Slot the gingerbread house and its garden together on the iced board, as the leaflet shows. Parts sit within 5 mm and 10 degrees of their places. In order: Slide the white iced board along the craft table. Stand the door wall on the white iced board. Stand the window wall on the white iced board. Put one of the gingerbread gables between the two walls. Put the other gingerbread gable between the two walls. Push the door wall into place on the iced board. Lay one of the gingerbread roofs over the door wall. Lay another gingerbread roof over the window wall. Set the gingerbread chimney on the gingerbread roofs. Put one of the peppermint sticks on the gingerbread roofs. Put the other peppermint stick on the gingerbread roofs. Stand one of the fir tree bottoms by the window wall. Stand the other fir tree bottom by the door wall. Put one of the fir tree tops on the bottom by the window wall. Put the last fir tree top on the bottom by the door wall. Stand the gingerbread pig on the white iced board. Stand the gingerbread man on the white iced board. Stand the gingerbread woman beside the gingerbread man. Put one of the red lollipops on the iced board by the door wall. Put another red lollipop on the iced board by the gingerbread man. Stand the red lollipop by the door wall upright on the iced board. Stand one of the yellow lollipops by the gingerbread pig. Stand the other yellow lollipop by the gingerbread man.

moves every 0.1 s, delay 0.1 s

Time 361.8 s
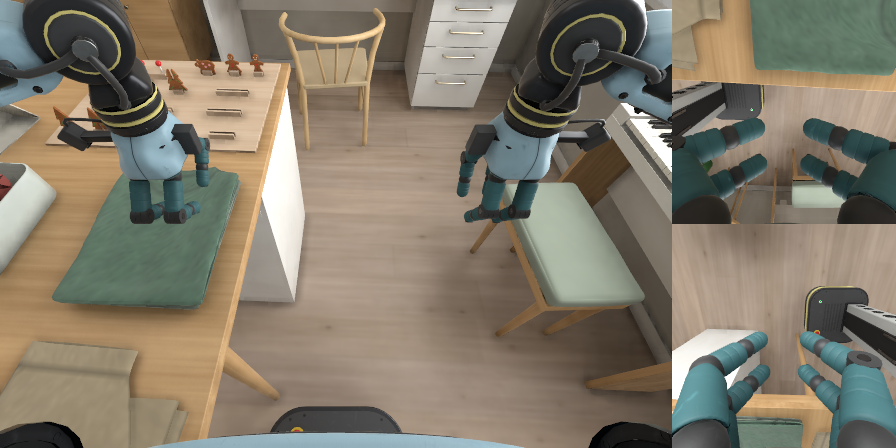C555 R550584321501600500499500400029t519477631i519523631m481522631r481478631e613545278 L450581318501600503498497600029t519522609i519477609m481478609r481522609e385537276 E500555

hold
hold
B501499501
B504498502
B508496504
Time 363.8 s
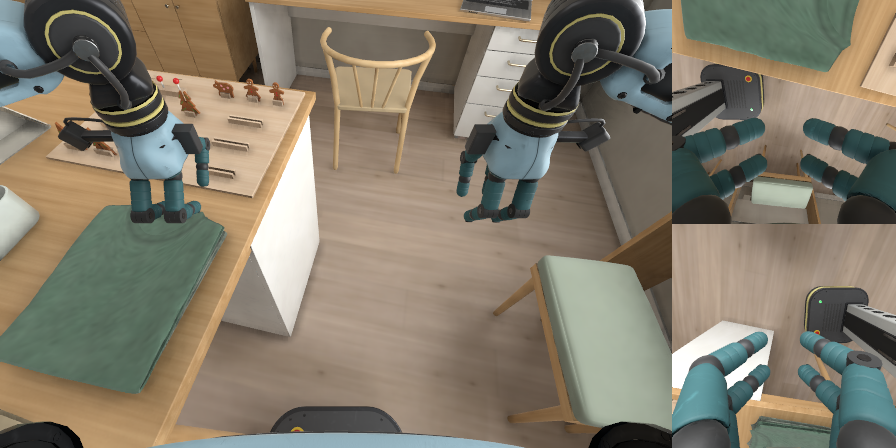C555 R550584322501600500499500400029t519477631i519523631m481522631r481478631e613545279 L450581318501600504498496600029t519522609i519477609m481478609r481522609e386537277 E500555

B559469532
B560469532
B562469533
B563469533
B563468534
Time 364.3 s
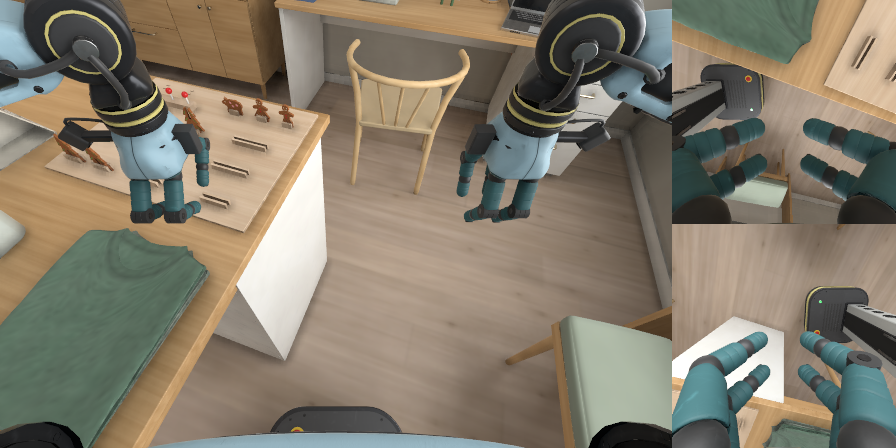C555 R550584322501600500499500400029t519477631i519523631m481522631r481478631e613545279 L450581318501600504498496600029t519522609i519477609m481478609r481522609e386537277 E500555

B563468534
B563468534
B563468533
B563468533
B562469533
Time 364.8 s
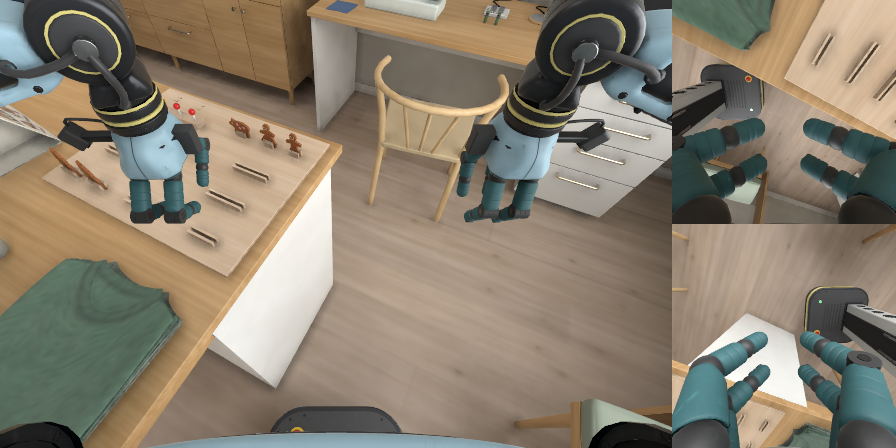C555 R550584322501600500499500400029t519477631i519523631m481522631r481478631e613545278 L450581318501600504498496600029t519522609i519477609m481478609r481522609e386537276 E500555

B560469532
B559470531
B557471530
B555472530
B553473529
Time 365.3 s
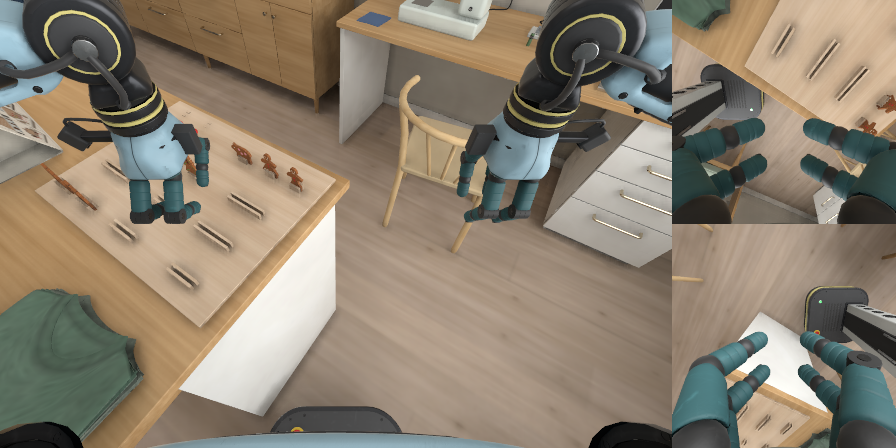C555 R550584321501600500499500400029t519477631i519523631m481522631r481478631e613545278 L450581318501600504498496600029t519522609i519477609m481478609r481522609e386537276 E500555

B551474527
B548475525
B545476524
B542478523
B539480521
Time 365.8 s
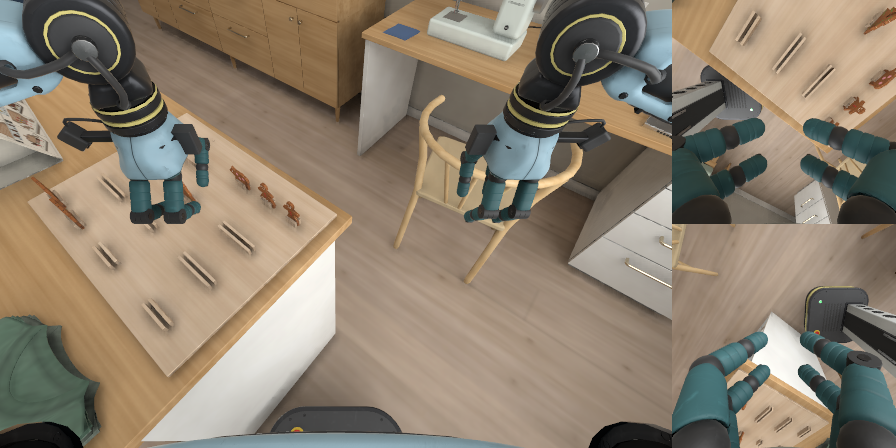C555 R550584321501600500499500400029t519477631i519523631m481522631r481478631e613545278 L450581318501600503498497600029t519522609i519477609m481478609r481522609e386537276 E500555

B535482519
B531484517
B528485515
B524487512
B520489510
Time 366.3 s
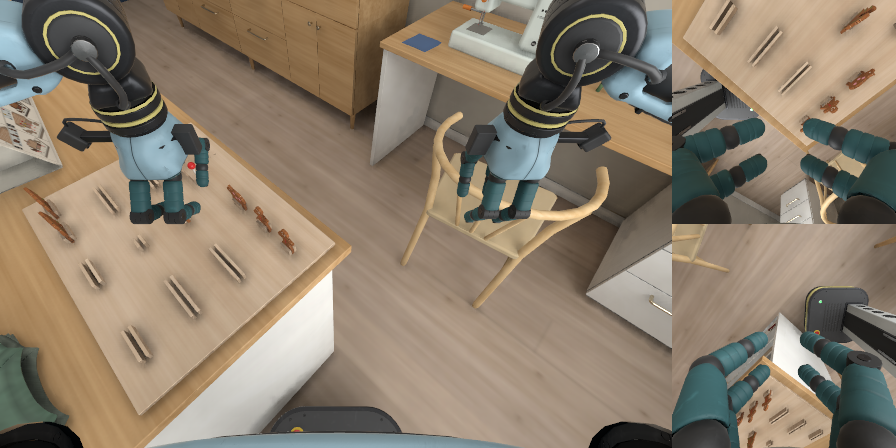C555 R550584321501600500499500400029t519477631i519523631m481522631r481478631e613545278 L450581318501600503498497600029t519522609i519477609m481478609r481522609e386537276 E500555

B516492509
B512494507
B508496504
hold
hold
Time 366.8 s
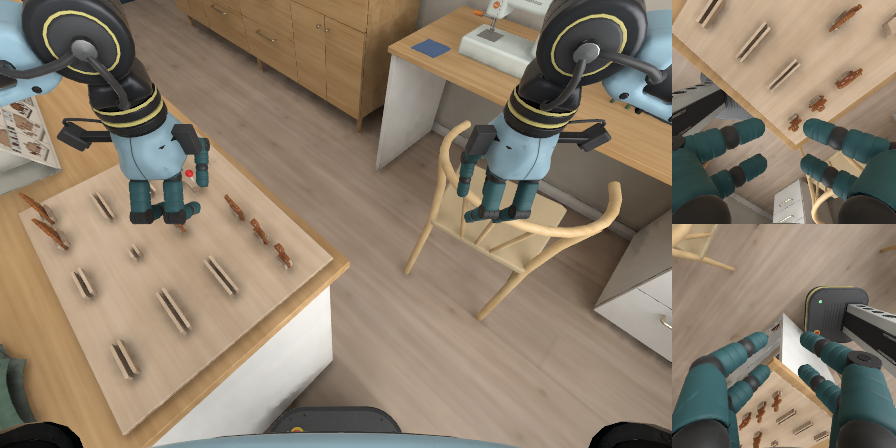C555 R550584321501600500499500400029t519477631i519523631m481522631r481478631e613545278 L450581318501600503498497600029t519522609i519477609m481478609r481522609e386537276 E500555

hold
hold
hold
hold
hold
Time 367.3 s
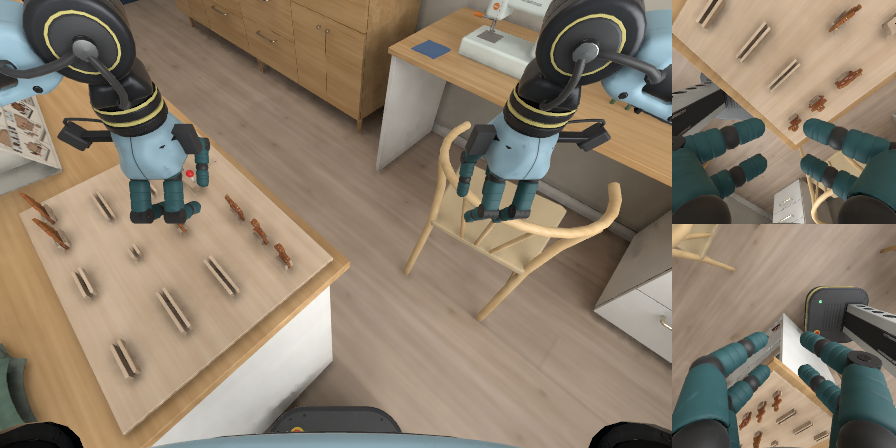C555 R550584322501600500499500400029t519477631i519523631m481522631r481478631e613545278 L450581318501600504498496600029t519522609i519477609m481478609r481522609e386537277 E500555

hold
hold
Lt500504505i500497505m500496505r500504505
Lt500515516i500485516m500485516r500515516
Lt500529521i500469521m500469521r500531521
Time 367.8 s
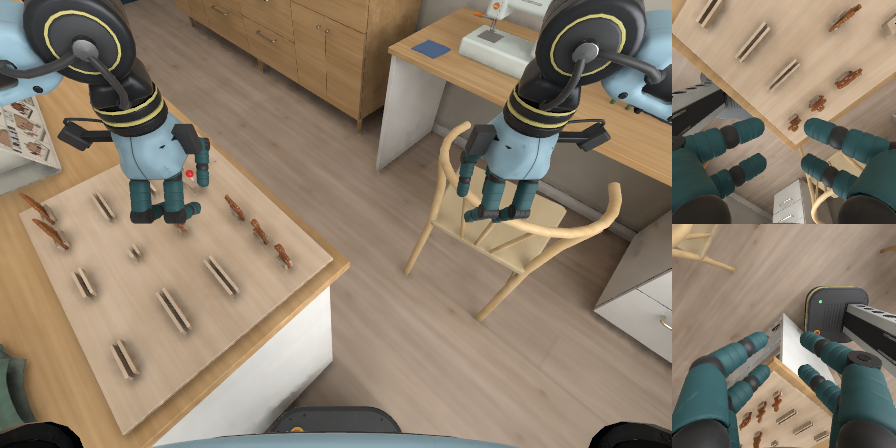C555 R550584322501600500499500400029t519477631i519523631m481522631r481478631e613545278 L450581318501600504498496600032t519524612i519476611m481476611r481524612e386537276 E500555

Lt500537516i500464517m500464517r500536517
Lt500526507i500469508m500469508r500531508
hold
Lt500506500
hold
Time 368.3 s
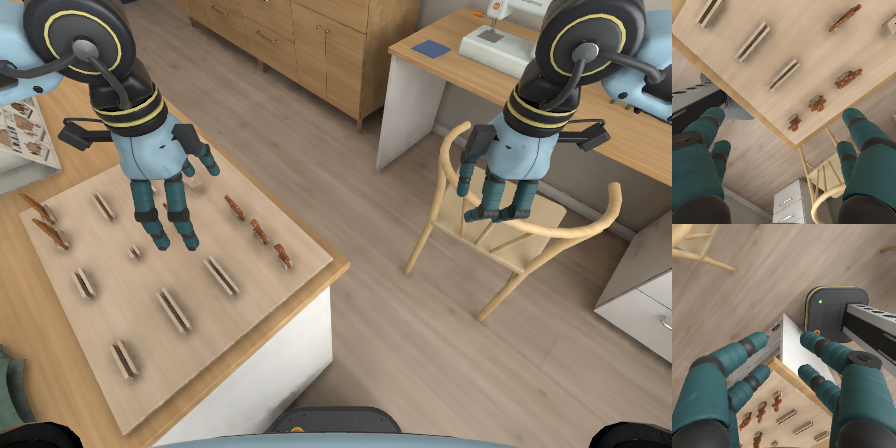C555 R550584322501600500499500400029t519477631i519523631m481522631r481478631e613545278 L450581318501600504498496600111t519563631i519436631m481435631r481565631e386537276 E500555

L499500500t500499500i500504500m500504500r500496500
L490508508500508500500t500496500i500506500m500506500r500494500
L477519519500517500500t500492500i500509500m500509500r500492500
L466528528500524500500t500489500i500512500m500512500r500488500
L461532531500527500500t500489500i500512500m500512500r500488500
L459533532501528500500t500489500i500512500m500512500r500488500
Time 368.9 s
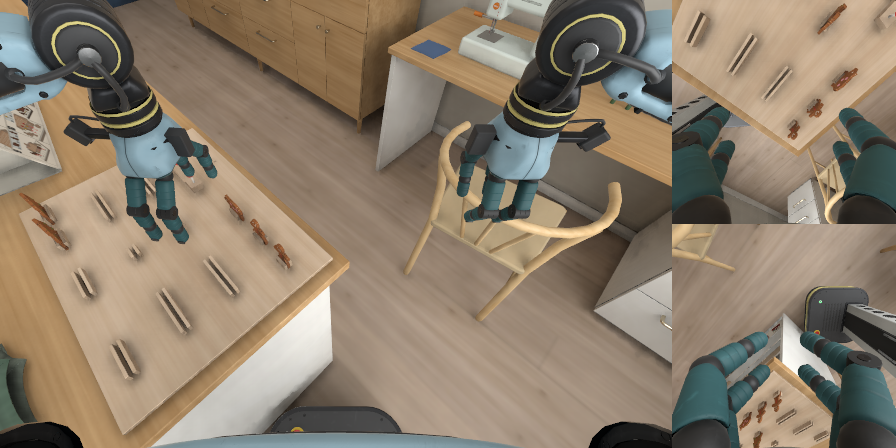C555 R550584322501600500499500400029t519477631i519523631m481522631r481478631e613545278 L444586323502600503513497599098t519557632i519443631m481443631r481558631e384540275 E500555

L459534532501529500500t500490500i500512500m500512500r500489500
L458534533501529500500t500489500i500512500m500512500r500488500
L458534533501529500500t500490500i500512500m500512500r500488500
L459534532502527500500t500489500i500512500m500512500r500489500
L462535530502526500500t500489500i500512500m500512500r500488500
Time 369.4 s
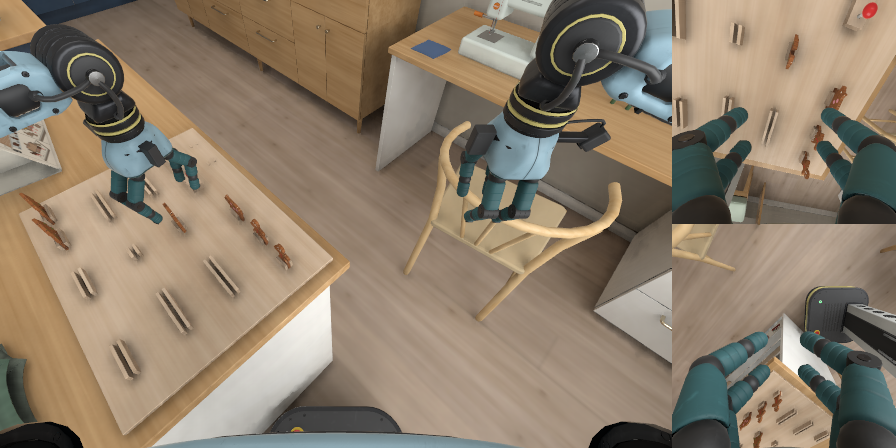C555 R550584322501600500499500400029t519477631i519523631m481522631r481478631e613545278 L427601337504600501552497585064t519541632i519460631m481460631r481540631e384546275 E500555

L469535524502519501500t500488500i500512500m500512500r500488500
L477535517t500488500i500510500m500511500r500488500
L487526510t500496499i500506499m500506499r500494499
L493515504t500496500i500503500m500503500r500497500
L498505501t500496499i500504499m500504499r500496499e501498503
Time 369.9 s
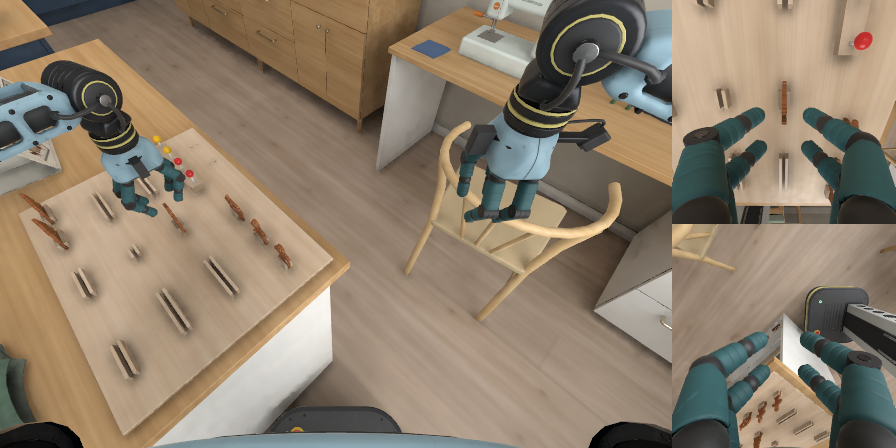C555 R550584321501600500499500400029t519477631i519523631m481522631r481478631e614545278 L415615347504600500571497570033t519525632i519475631m481475631r481525631e385551277 E500555

Lt500498500i500502500m500501500r500498500
Lt500497499i500505499m500505499r500495499
Lt500501500i500500501m500500501r500499500
Li500499500
Lr500501501
